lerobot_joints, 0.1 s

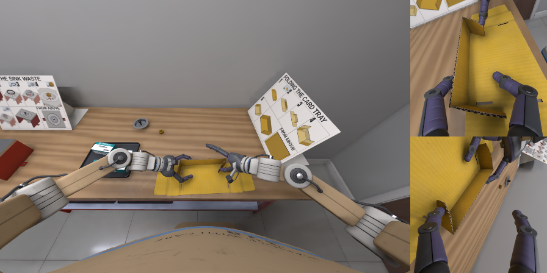R joints 16 29 -45 106 -28 -31 38, 402 -49 98, 50 65 -58, 35 46 82, 126, tips 0 -74 146, 0 74 147. L joints 32 30 -59 77 -41 2 99, 387 70 24, 17 -77 -61, -97 -3 -23, 57, tips 0 35 144, 0 -39 147. Torso joints 636. Base. Head 0 52. Camera 91 0 649, 62 0 -79, 0 -100 0
{"right_j1.pos": 16.3, "right_j2.pos": 29.1, "right_j3.pos": -45.5, "right_j4.pos": 105.7, "right_j5.pos": -28.3, "right_j6.pos": -30.6, "right_j7.pos": 38.2, "right_grip.pos": 100, "right_thumb_x.pos": 0.0, "right_thumb_y.pos": -74.2, "right_thumb_z.pos": 145.8, "right_index_x.pos": 0.0, "right_index_y.pos": 74.3, "right_index_z.pos": 146.5, "left_j1.pos": 32.5, "left_j2.pos": 30.2, "left_j3.pos": -59.2, "left_j4.pos": 76.7, "left_j5.pos": -40.9, "left_j6.pos": 2.1, "left_j7.pos": 98.6, "left_grip.pos": 45, "left_thumb_x.pos": 0.0, "left_thumb_y.pos": 34.7, "left_thumb_z.pos": 144.2, "left_index_x.pos": 0.0, "left_index_y.pos": -38.7, "left_index_z.pos": 147.0, "t1.pos": 635.8, "forward.pos": 0.0, "left.pos": 0.0, "turn_left.pos": 0.0, "pan.pos": 0.0, "tilt.pos": 51.6}

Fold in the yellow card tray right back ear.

{"right_j1.pos": 5.8, "right_j2.pos": 35.4, "right_j3.pos": -42.7, "right_j4.pos": 115.1, "right_j5.pos": -17.8, "right_j6.pos": -33.9, "right_j7.pos": 35.9, "right_grip.pos": 100, "right_thumb_x.pos": 0.0, "right_thumb_y.pos": -74.0, "right_thumb_z.pos": 145.8, "right_index_x.pos": 0.0, "right_index_y.pos": 74.4, "right_index_z.pos": 146.2, "left_j1.pos": 32.0, "left_j2.pos": 30.0, "left_j3.pos": -59.6, "left_j4.pos": 76.3, "left_j5.pos": -40.2, "left_j6.pos": 1.6, "left_j7.pos": 97.5, "left_grip.pos": 47, "left_thumb_x.pos": 0.0, "left_thumb_y.pos": 41.9, "left_thumb_z.pos": 145.5, "left_index_x.pos": 0.0, "left_index_y.pos": -33.8, "left_index_z.pos": 146.4, "t1.pos": 635.5, "forward.pos": 0.0, "left.pos": 0.0, "turn_left.pos": 0.0, "pan.pos": -0.1, "tilt.pos": 51.6}
